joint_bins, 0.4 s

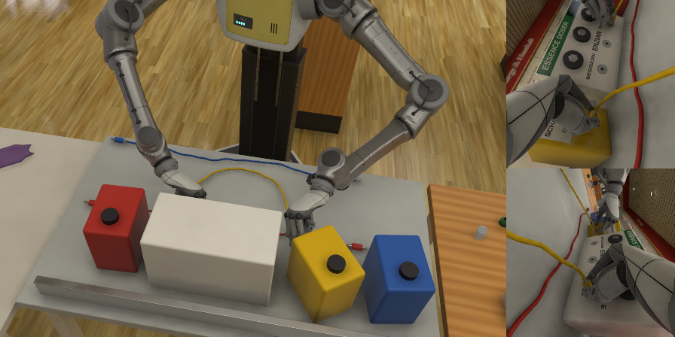R joints 91 26 -112 63 -146 -12 -155, 771 56 56, 64 21 -74, -12 98 18, 4, tips 16 35 134, 18 62 136, 7 49 68, -11 47 60. L joints 38 65 -67 95 -23 -28 65, 727 349 56, 63 29 -72, -69 64 -34, 4, tips 16 -36 134, 17 -63 135, 7 -49 68, -12 -47 60. Torso joints 764. Base. Camera 1415 420 1076, -65 -20 -74, -34 94 5

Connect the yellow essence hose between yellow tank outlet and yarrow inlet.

129 124 124 120 127 123 133 0 128 128 128 128 128 128 128 128 128 128 128 128 128 128 128 127 128 128 128 0 127 128 128 128 128 128 128 128 128 128 128 128 128 128 128 128
